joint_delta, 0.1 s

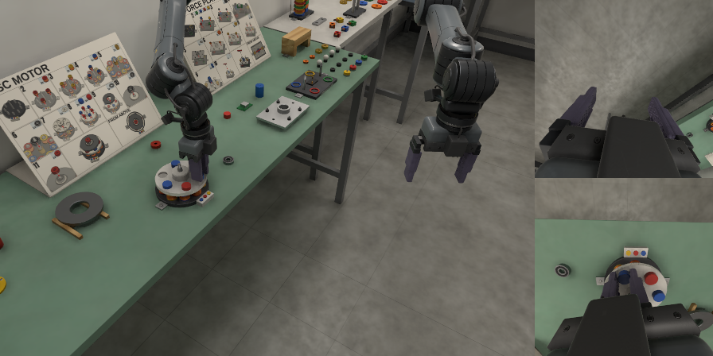R joints 7 30 -19 70 -56 -53 -1, 387 -338 65, 0 0 -100, 93 -36 0, 23. L joints 25 -4 -8 69 3 -94 6, 570 169 228, 0 0 -100, 0 -100 0, 94. Torso joints 693. Base. Camera 1244 -185 788, -76 2 -65, 0 100 3

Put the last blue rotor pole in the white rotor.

R500499500499501501500495 B500500500
